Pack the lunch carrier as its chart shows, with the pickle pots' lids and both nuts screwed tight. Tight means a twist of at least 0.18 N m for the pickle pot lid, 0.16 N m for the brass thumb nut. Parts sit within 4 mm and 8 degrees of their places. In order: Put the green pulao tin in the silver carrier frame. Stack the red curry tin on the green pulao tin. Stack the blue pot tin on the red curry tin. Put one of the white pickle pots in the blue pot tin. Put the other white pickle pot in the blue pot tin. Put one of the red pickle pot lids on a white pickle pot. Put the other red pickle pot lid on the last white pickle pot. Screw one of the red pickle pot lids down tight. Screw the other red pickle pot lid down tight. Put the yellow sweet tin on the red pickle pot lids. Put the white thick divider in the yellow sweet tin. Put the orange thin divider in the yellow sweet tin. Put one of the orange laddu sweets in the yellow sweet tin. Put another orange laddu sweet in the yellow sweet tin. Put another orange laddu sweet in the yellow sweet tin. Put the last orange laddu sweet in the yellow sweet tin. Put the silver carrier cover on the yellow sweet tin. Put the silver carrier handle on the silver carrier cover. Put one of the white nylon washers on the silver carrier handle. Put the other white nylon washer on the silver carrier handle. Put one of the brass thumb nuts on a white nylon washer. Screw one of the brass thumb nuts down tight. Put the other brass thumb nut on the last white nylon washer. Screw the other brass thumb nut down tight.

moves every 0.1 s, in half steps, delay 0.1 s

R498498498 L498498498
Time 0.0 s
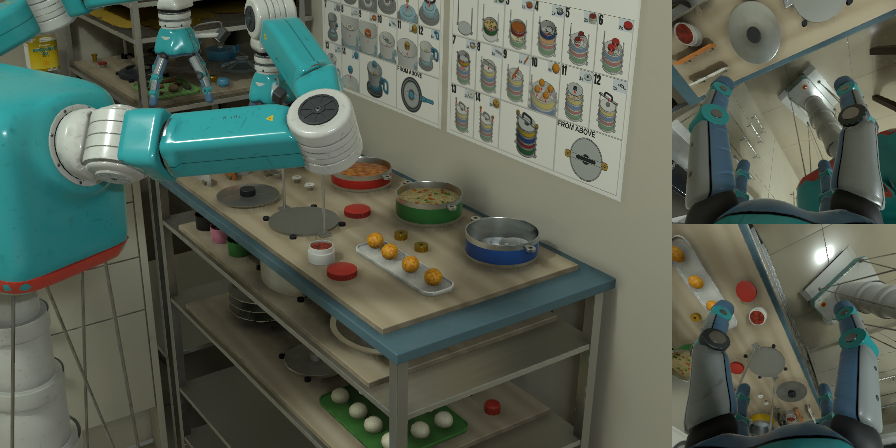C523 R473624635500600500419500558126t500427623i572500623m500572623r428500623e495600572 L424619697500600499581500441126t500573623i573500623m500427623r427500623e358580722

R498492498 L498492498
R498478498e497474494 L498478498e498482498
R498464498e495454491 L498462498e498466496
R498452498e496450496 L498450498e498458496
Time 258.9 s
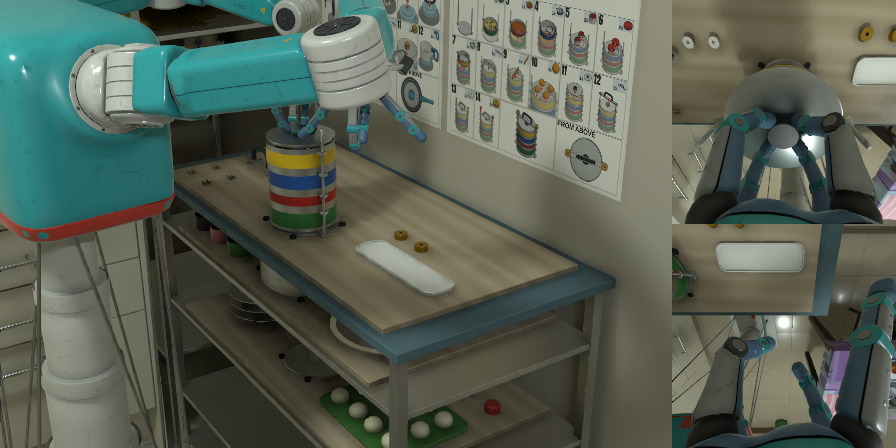C523 R507612602501600500477500403030t500478623i596500609m500522623r410500614e502565529 L481636685500600501597501476028t500520622i521500622m500478622r479500621e418568717

hold
L498502498
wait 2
Lt500495498i491500497m500509497r508500497
L498500498t500499500i499500500m500501500r501500500
Lt500502500i501500500m500499500r499500500
L498498500t500503500i503500500m500497500r497500500
Lt500503500i503500500m500497500r497500500
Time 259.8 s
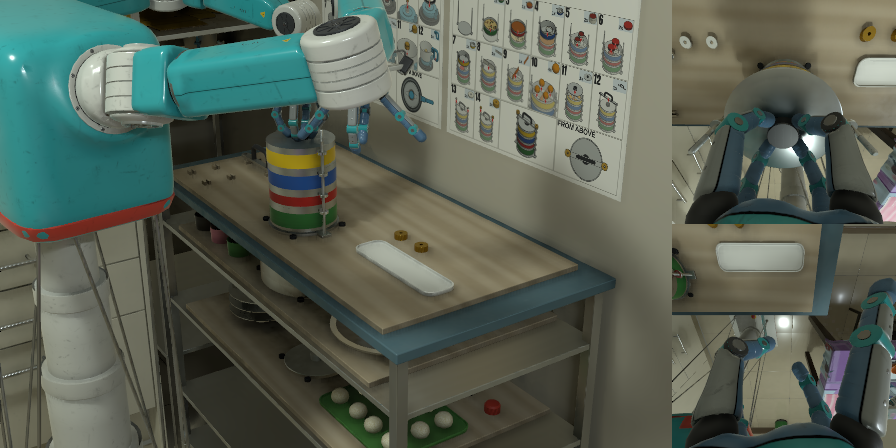C523 R507612602501600500477500403030t500478623i596500609m500522623r410500614e502565529 L481636685500600501597500476033t500522622i523500622m500476622r477500622e418569717

L498494498
L498476498t500502500i502500500m500498500r498500500
L498456498t500502500
L498446502t500503501i502500501m500498501r498500501
L495448506t500503501i502500501r497500501
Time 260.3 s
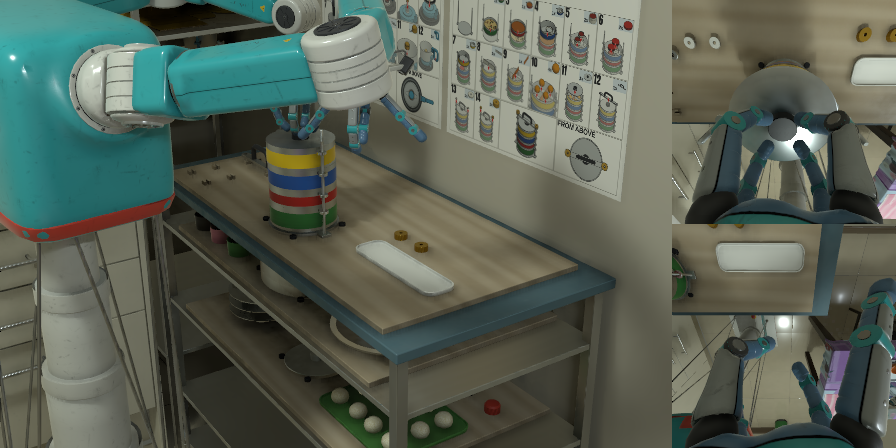C523 R507612602501600500477500403030t500478623i596500609m500522623r410500614e502565529 L481631685500600501597500476037t500524622i525500622m500474622r475500622e417565717

L490462521t500503501i502500501m500498501
L482480541r498500501
L474490562i501500500
L468492579i501500500
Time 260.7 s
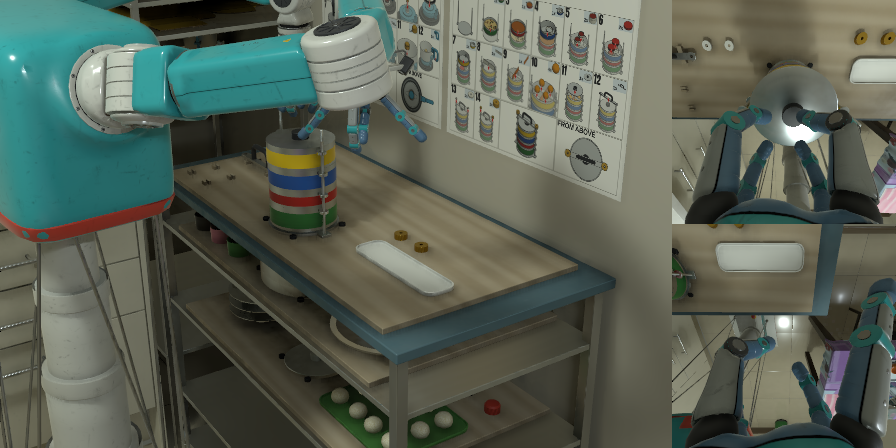C523 R507612602501600500477500403030t500478623i596500609m500522623r410500614e502565529 L479624691500600501597500476041t500527623i527500623m500473623r473500623e412562723

L464494589i501500500r499500500
L461494593
L461494593
L461494593
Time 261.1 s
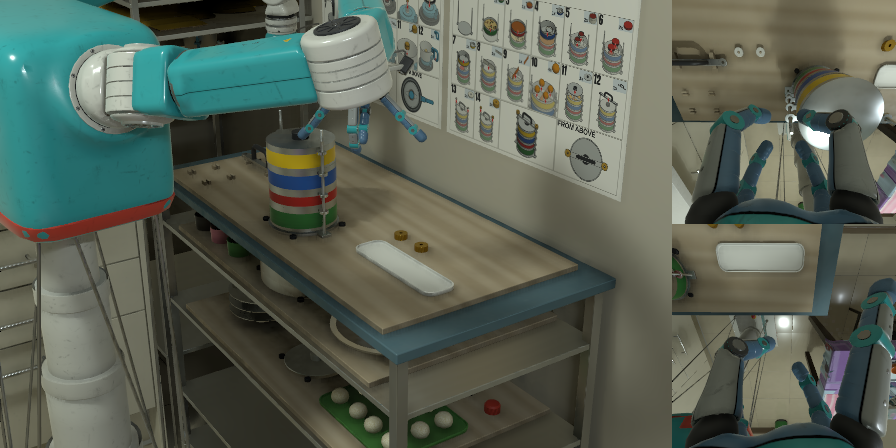C523 R507612602501600500477500403030t500478623i596500609m500522623r410500614e502565529 L471624711500600501597500476042t500528623i528500623m500473623r472500623e401562735

L461500591
L464510589
L466528585e461510527
L469546577e468522523
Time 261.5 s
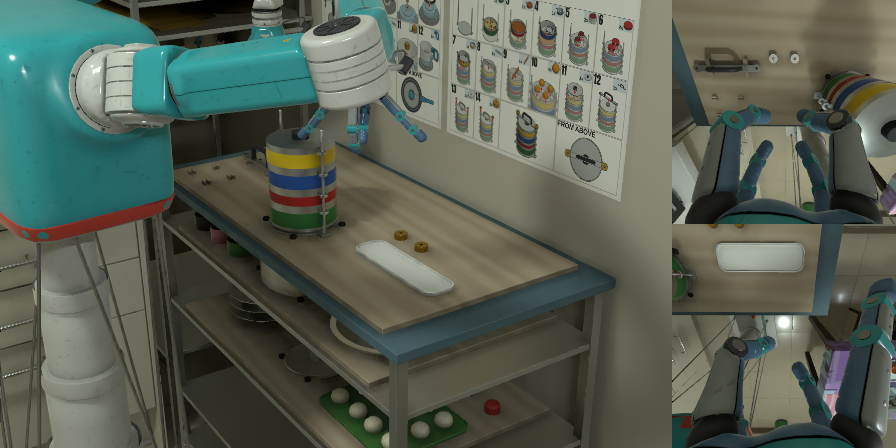C523 R507612602501600500477500403030t500478623i596500609m500522623r410500614e502565529 L463626732500600500597500476042t500528623i528500623m500473623r472500623e391564742

L471558572e476530520
L472566568e478538518
L472568566500500500500
L474566564
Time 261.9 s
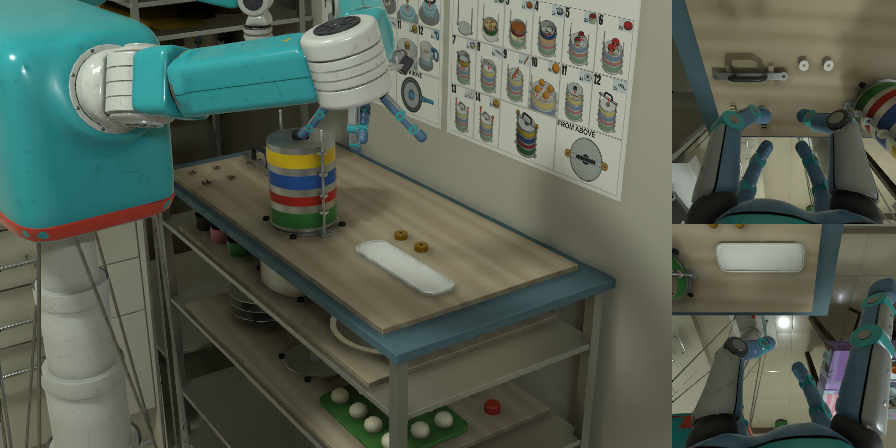C523 R507612602501600500477500403030t500478623i596500609m500522623r410500614e502565529 L457640748500600500597500476042t500528623i528500623m500473623r472500623e386572746

L474564562
L477558556
L480546544
L487530529500502500500
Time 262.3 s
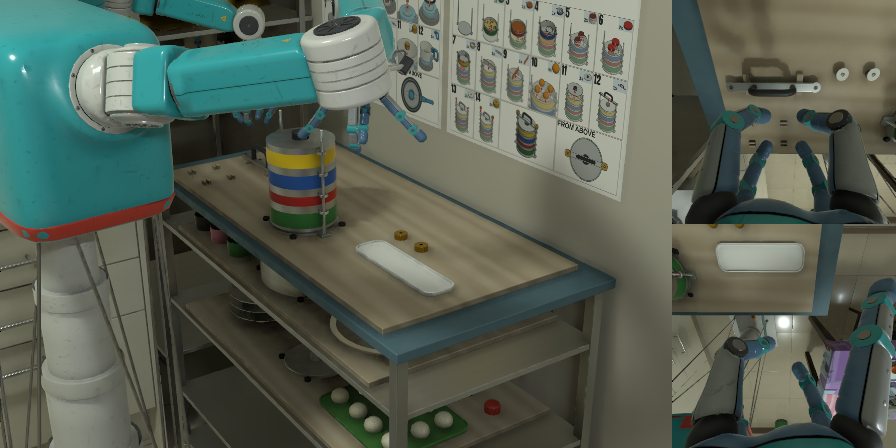C523 R507612602501600500477500403030t500478623i596500609m500522623r410500614e502565529 L452654761500600500597500476042t500528623i528500623m500473623r472500623e384580748

L493514513
hold
hold
hold
hold
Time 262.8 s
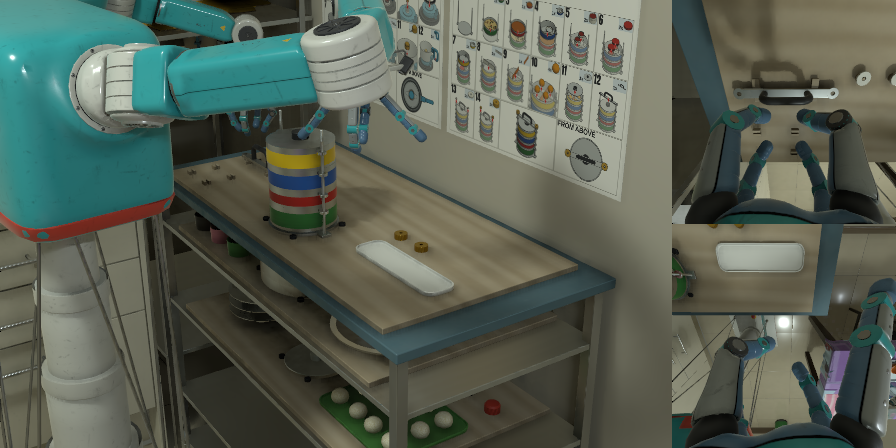C523 R507612602501600500477500403030t500478623i596500609m500522623r410500614e502565529 L451658764500600500597500475042t500528623i528500623m500473623r472500623e384582747

L506510505
L513526507502498500500
L517536508
L515540507
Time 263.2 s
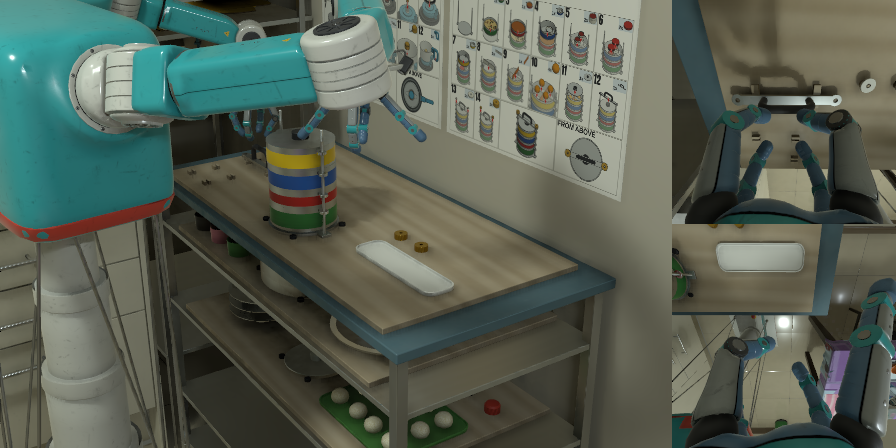C523 R507612602501600500477500403030t500478623i596500609m500522623r410500614e502565529 L454663765499600501597501476042t500528623i528500623m500473623r472500623e388586745

L508536503
L500528500
L498514500500500498500
hold
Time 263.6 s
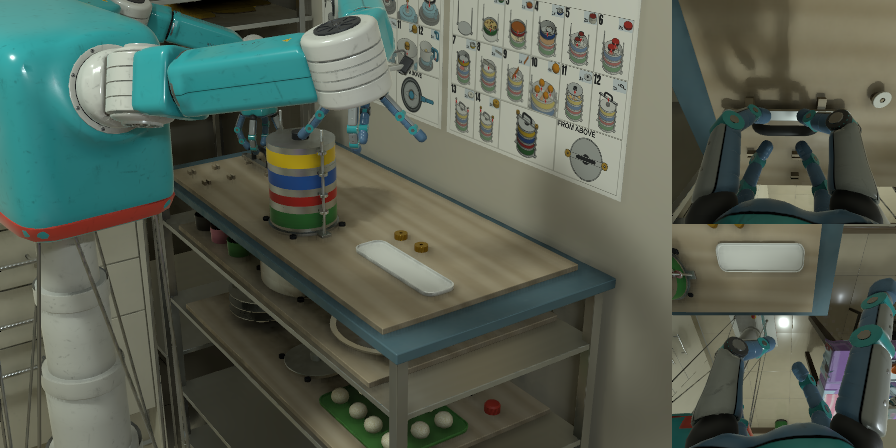C523 R507612602501600500477500403030t500478623i596500609m500522623r410500614e502565529 L455670766500600500597500476042t500528623i528500623m500473623r472500623e390591743

hold
hold
Lt500492500i492500500m500508500r508500500
Lt500489500i488500500m500511500r512500500
Lt500489500i488500500m500512500r512500500
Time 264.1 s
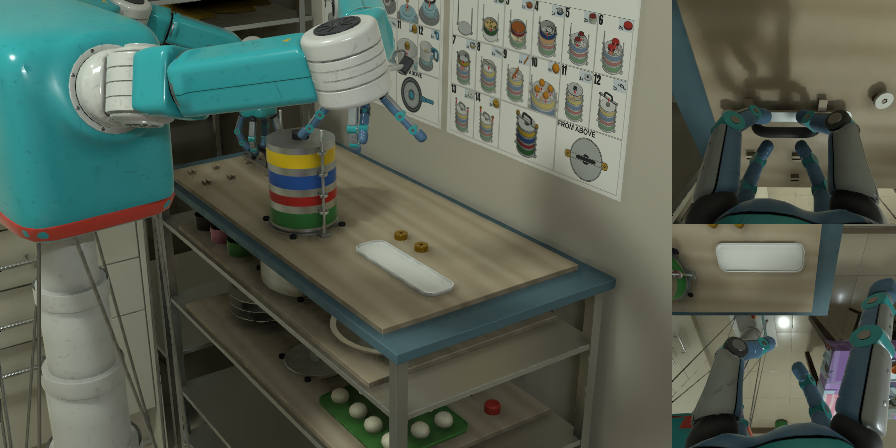C523 R507612602501600500477500403030t500478623i596500609m500522623r410500614e502565529 L455670766500600500597500476032t500522623i523500623m500477623r476500623e390591743

Lt500498499i496500499m500503499r504500499
Lt500494498i490500496m500510496r510500496
Lt500490496i486500493m500514493r514500493
L498486500t500493498i491500497m500509497r508500497
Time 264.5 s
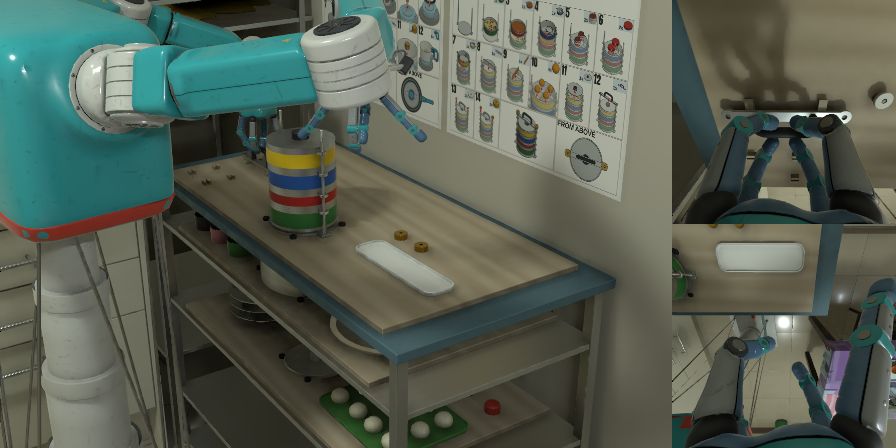C523 R507612602501600500477500403030t500478623i596500609m500522623r410500614e502565529 L455670766500600500597500476017t500515622i515500622m500485621r485500621e390591743

L500468498t500494498i491500496m500508497r508500497
L500456498t500493497i490500495m500510496r509500496
L498456498t500492496i488500494m500511494r510500495
L498466500t500491495i487500493m500513493r512500494
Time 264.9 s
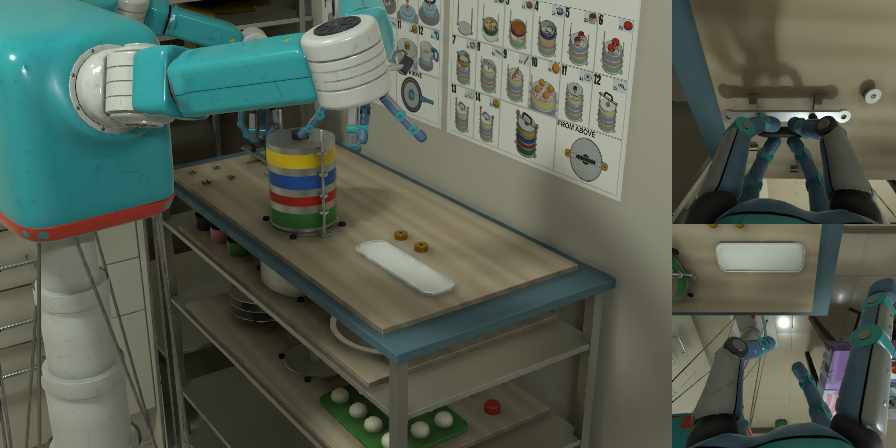C523 R507612602501600500477500403030t500478623i596500609m500522623r410500614e502565529 L455663766500600501597500476015t500515622i514500622m500486622r486500621e389586745

L498482500t500490495i485500492m500514492r514500493
L500492498t500489494i484500491m500516491r515500492
hold
hold
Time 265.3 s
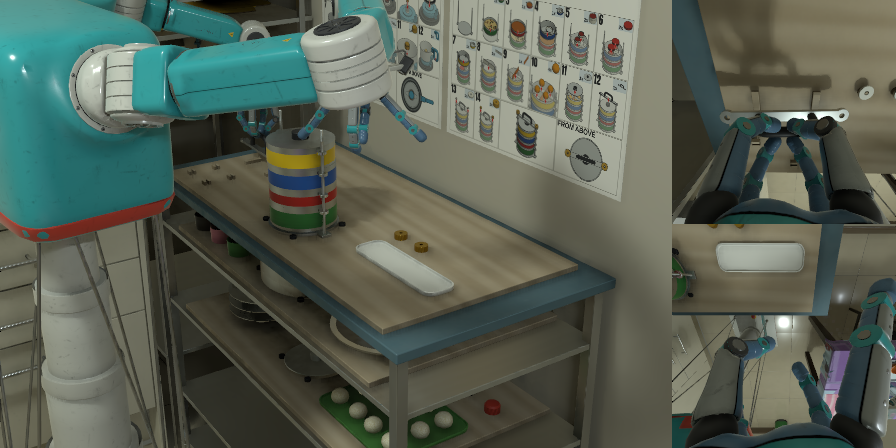C523 R507612602501600500477500403030t500478623i596500609m500522623r410500614e502565529 L455661766500600500597500476013t500513622i513500622m500487621r487500621e389585745

L503476484
L509456471
L512434455
L515420443
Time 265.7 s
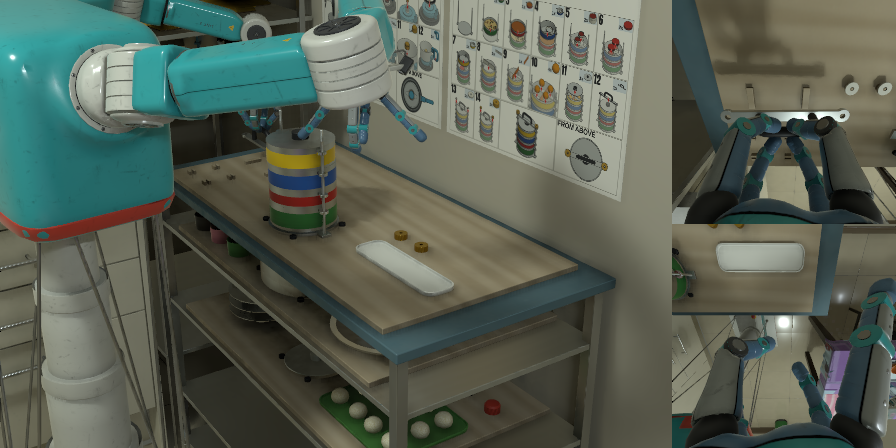C523 R507612602501600500477500403030t500478623i596500609m500522623r410500614e502565529 L457653760500600501597500476013t500513621i513500621m500487621r487500621e388580746

L520410438
L518412437
L518410435
L520410436e516448483
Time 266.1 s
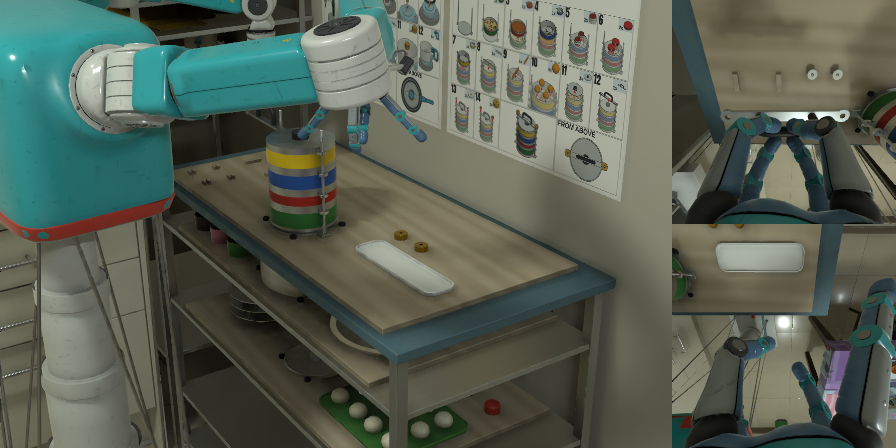C523 R507612602501600500477500403030t500478623i596500609m500522623r410500614e502565529 L461635747500600501597500476013t500513621i513500621m500487621r487500621e389569744

L520410432
L521416430
L526432420498500500500
L528450410
